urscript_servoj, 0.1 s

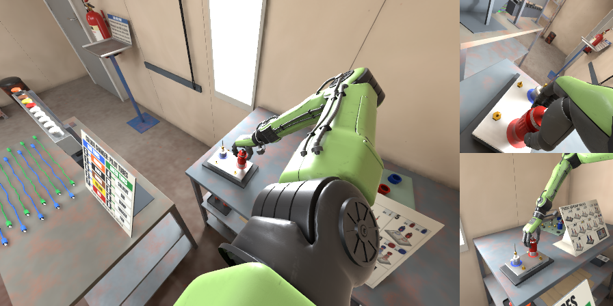R joints -53 93 91 3 88, 373 -509 941, 0 0 -100, 99 11 0, 37, tips 15 20 124, 24 72 125, 6 72 125, -10 40 63. Torso joints 835. Base. Head -52 50. Camera 97 -61 1586, 40 -51 -77, -79 -61 0
servoj([-0.9273, 1.6147, 1.5828, 0.0553, 1.5303])
rq_move(156)
set_thumb([0.015, 0.020, 0.124])
set_index([0.024, 0.072, 0.125])
set_middle([0.006, 0.072, 0.125])
set_ring([-0.010, 0.040, 0.063])
set_torso([0.835])
set_base([0.000, 0.000, 0.0000])
set_head([-0.9089, 0.8729])

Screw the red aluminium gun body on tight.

servoj([-0.9268, 1.6124, 1.5933, 0.0268, 1.5527])
rq_move(196)
set_thumb([0.017, 0.038, 0.120])
set_index([0.023, 0.063, 0.123])
set_middle([0.006, 0.064, 0.123])
set_ring([-0.010, 0.040, 0.061])
set_base([0.000, 0.000, 0.0003])
